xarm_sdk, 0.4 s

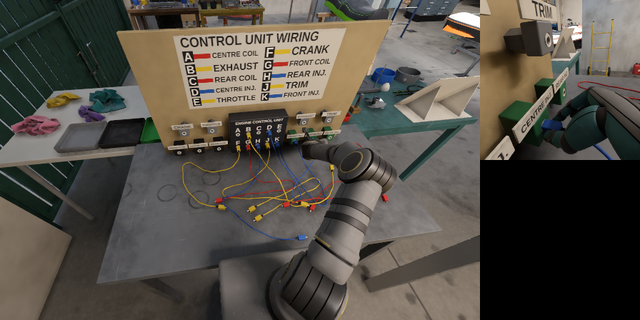R 636 -296 62, 76 -1 -65, 0 -100 0, 3, tips 14 28 104, 15 51 105, 5 38 53. Base. Head -8 49. Camera 18 146 706, 65 -9 -75, -14 -99 0
arm.set_servo_cartesian([636.1, -296.4, 62.3, 179.6, -49.5, 0.1])
arm.set_gripper_position(34)
arm.move_thumb(14.0, 28.4, 103.9)
arm.move_index(15.1, 50.8, 105.2)
arm.move_middle(5.3, 37.8, 52.6)
base.move(0.0, 0.0, 0.0)
head.move(-8.1, 49.0)

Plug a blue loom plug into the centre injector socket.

arm.set_servo_cartesian([635.3, -295.4, 62.7, 179.7, -49.5, 0.2])
arm.set_gripper_position(76)
arm.move_thumb(11.5, 26.1, 104.0)
arm.move_index(13.2, 52.8, 105.3)
base.move(-0.2, -0.2, 0.0)
